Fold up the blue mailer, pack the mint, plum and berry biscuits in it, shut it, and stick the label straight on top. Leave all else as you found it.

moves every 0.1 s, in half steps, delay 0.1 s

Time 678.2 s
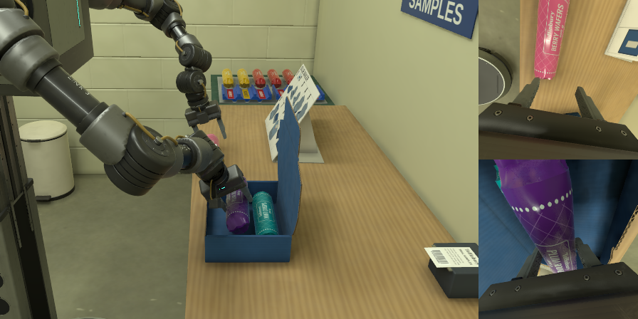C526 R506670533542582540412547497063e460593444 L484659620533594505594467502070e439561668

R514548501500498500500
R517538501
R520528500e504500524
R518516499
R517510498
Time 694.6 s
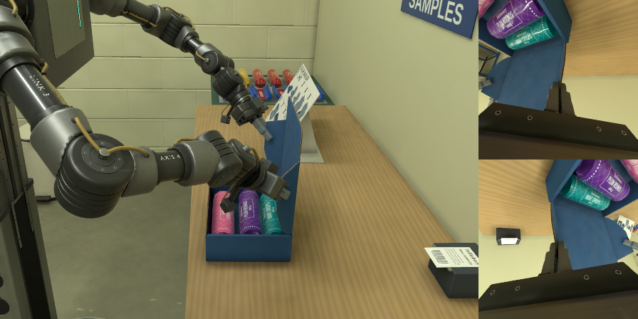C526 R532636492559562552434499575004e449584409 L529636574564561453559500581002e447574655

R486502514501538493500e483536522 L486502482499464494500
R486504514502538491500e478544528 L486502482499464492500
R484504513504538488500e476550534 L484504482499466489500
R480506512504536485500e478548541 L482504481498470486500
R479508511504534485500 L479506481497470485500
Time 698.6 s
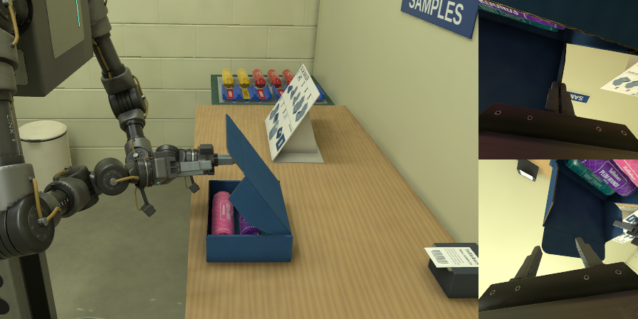C526 R486623503593506537467560573066e412613418 L508649566600499508492503600002e417622607

R499440543468480495500
R501440547469478494500
R504440549471478492500
R508444552469478491500e563480517
R514450554469478491500
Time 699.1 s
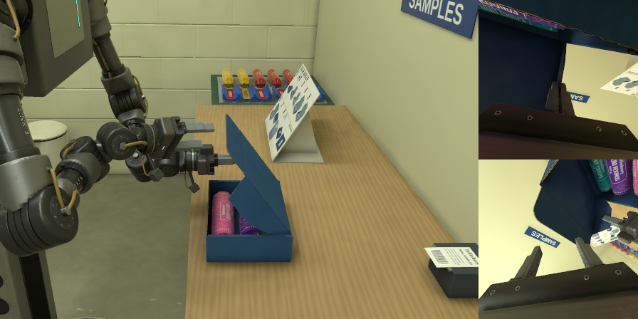C526 R486608515585514551460579546066e423609418 L508649566600499508492503600002e417622607

R521458557471478492500
R526464564471478492500
R540478572471478492500
R550496575471480495500
R553520565475484496500e591426526
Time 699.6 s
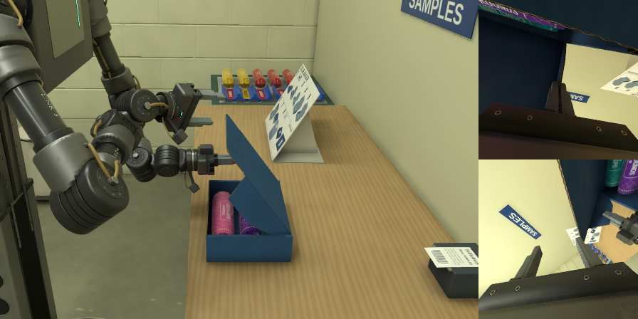C526 R492597531575523562461591514066e445599425 L508649566600499508492503600002e417622607

R543542549484490498500e554456525
R510550526493494499500e512498517
R480550510e481526508
R470556499499498504500
R477562497500500510500
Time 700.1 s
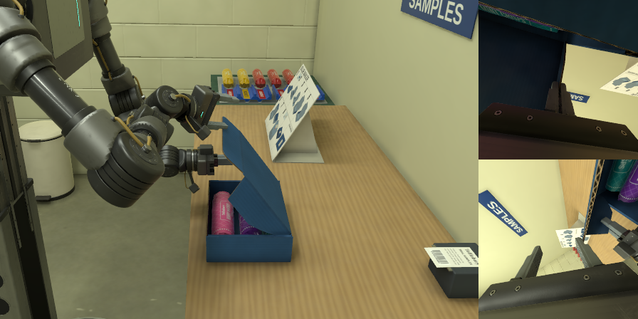C526 R498606542571529565463593499065e456592431 L508649566600499508492503600002e417622607

R491564498499502514500
R503564500498502516500
R514562501499500517500
R524560501499500517500
R533552500499500514500e518484504
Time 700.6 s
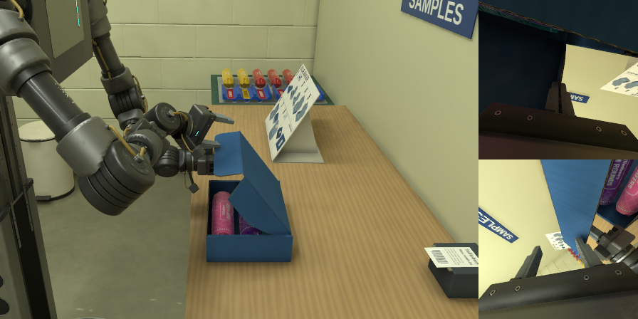C526 R496620542566537565452588498066e453595430 L508649566600499509491503600002e417622607

R538544500499502514500
R540532498499502514500
R537524498499502512478
R530526498498502509500
R521530499499502507500 L500502500500500500500
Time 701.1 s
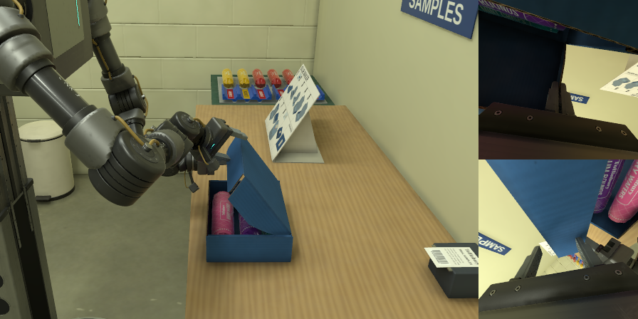C526 R504630542561546565441581498066e458591431 L508649566600500508492503600002e417622608

R514520498499502504500
hold
hold
R504504498
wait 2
L501502498500500500522
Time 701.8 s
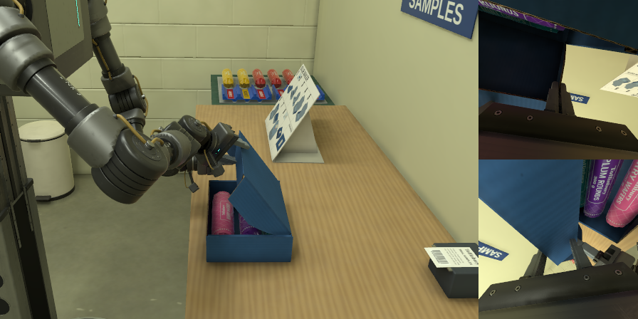C526 R506634542559549564438579497045e458591433 L508649566600500508492503600002e417622608

hold
hold
hold
L500500500
hold
R504504498 L487500500
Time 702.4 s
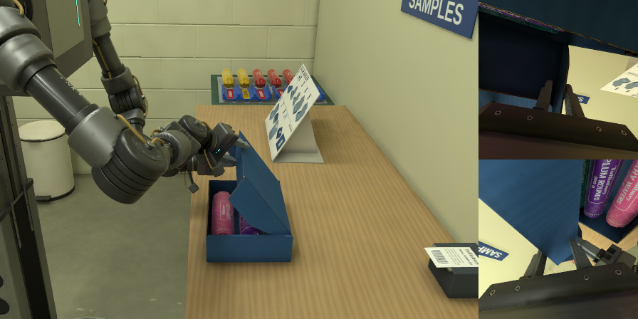C526 R506634542559549564438579497045e458591433 L508649565600500508492503600024e417622608

L460500499e456510504
L432500502e423516511
L413496510e401516516
R491512498 L412492528502500504500e396508532
R470528496 L426488549506500512500e397494554
